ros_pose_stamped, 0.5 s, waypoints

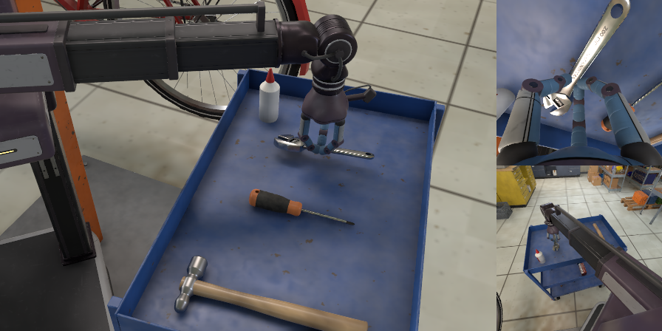R 257 722 848, 0 0 -100, 82 -58 0, 6, tips 0 -21 146, 5 2 145, -5 2 145. Camera 1003 281 1591, -68 26 -68, 35 94 1
pose: {position: {x: 0.2569, y: 0.7224, z: 0.8483}, orientation: {x: -0.889, y: -0.459, z: 0.000, w: 0.001}}
gripper: {position: 0.0057}
thumb: {thumb_x: 0.0000, thumb_y: -0.0214, thumb_z: 0.1457}
index: {index_x: 0.0051, index_y: 0.0022, index_z: 0.1451}
middle: {middle_x: -0.0051, middle_y: 0.0023, middle_z: 0.1451}

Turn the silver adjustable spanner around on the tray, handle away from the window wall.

pose: {position: {x: 0.2572, y: 0.7222, z: 0.8371}, orientation: {x: -0.889, y: -0.459, z: 0.000, w: 0.002}}
gripper: {position: 0.0119}
thumb: {thumb_x: 0.0000, thumb_y: -0.0039, thumb_z: 0.1373}
index: {index_x: -0.0168, index_y: -0.0101, index_z: 0.1275}
middle: {middle_x: 0.0161, middle_y: -0.0099, middle_z: 0.1282}
